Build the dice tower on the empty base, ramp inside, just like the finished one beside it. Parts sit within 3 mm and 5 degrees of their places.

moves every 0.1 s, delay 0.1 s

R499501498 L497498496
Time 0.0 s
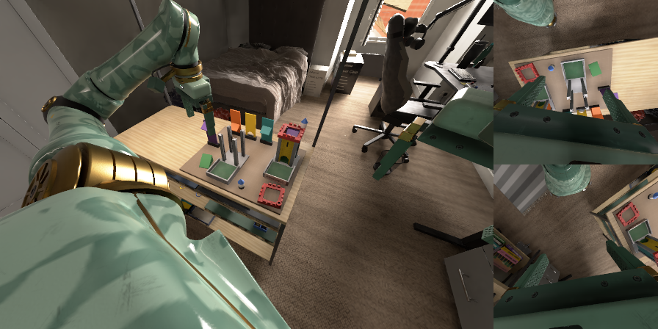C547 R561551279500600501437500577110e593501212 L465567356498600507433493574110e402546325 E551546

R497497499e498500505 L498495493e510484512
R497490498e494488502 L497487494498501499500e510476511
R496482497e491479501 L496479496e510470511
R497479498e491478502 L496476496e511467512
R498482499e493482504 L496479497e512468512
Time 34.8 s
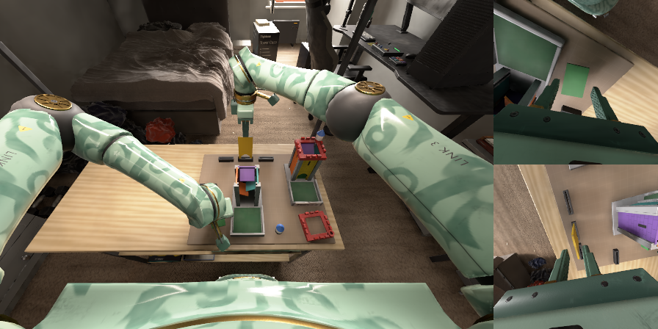C553 R500603362500600499499499400026e547542307 L475633296493597523403499475060e419545304 E500553

L500514501e491523494
L499517502500501499500e492523493
L499516503e493521493
L500513502e494519493
L500509500500500500460e496515494
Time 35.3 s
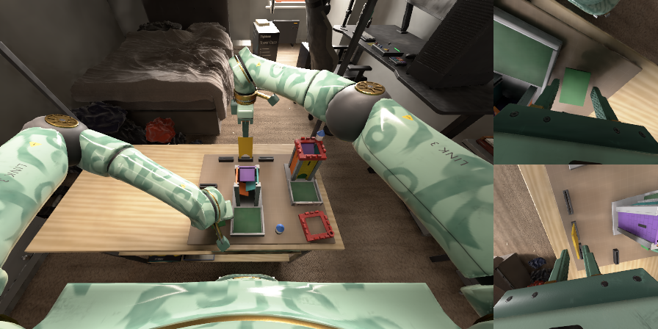C553 R500603362500600499499499400026e547542307 L475639297494597523403500475060e416555301 E500553

L500504500501500500460e498508497
L500501500501500500460
L500501500500500500490
L500500500500500500490
L500494500500500500490
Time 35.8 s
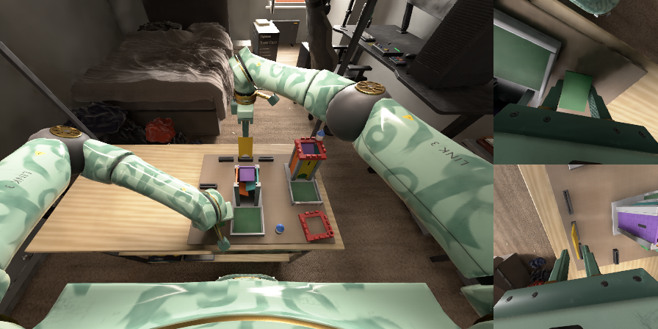C553 R500603362500600499499499400026e547542307 L475641297494597523403500475046e415558300 E500553

L499486499
L497473488500503500500
L499464478500507500500
L522473487500510500500
L547489502500511501500
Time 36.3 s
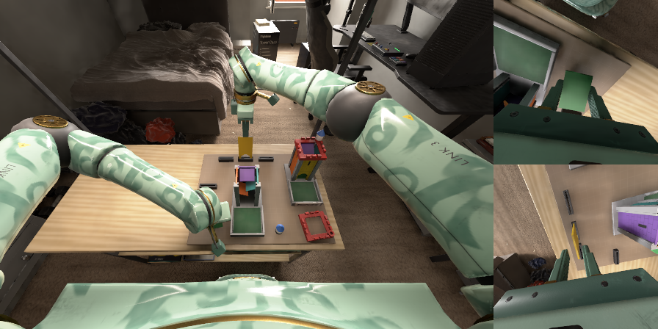C553 R500603362500600499499499400026e547542307 L475631292496597524402500480046e413552301 E500553

L556500512500511501500
L550506513500509499500
L534512509500506499500
L520516506500504499500
L510517504
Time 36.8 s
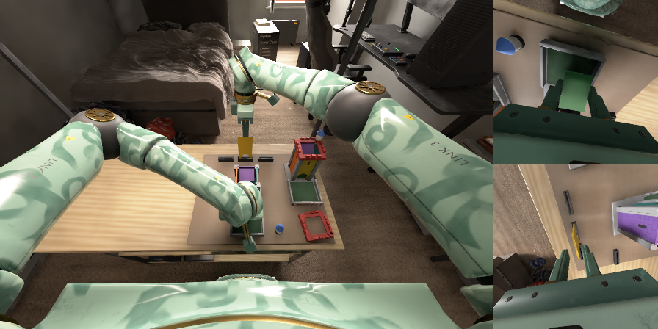C553 R500603362500600499499499400026e547542307 L498632297498597524400499497046e435554305 E500553

L505516501
L502509499
hold
hold
hold
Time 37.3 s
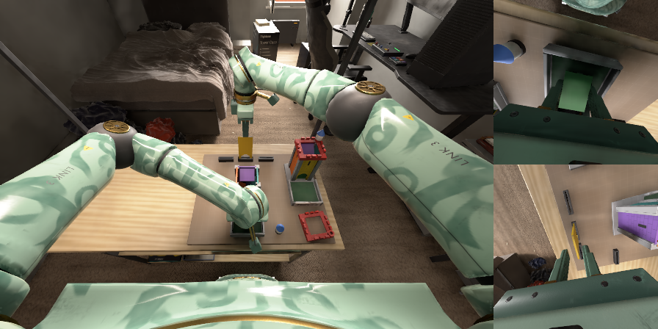C553 R500603362500600499499499400026e547542307 L501638298500597524400500499046e437559304 E500553

L499501506
L499502512
L500502513
L501501511501500500515
L500500507501500500512
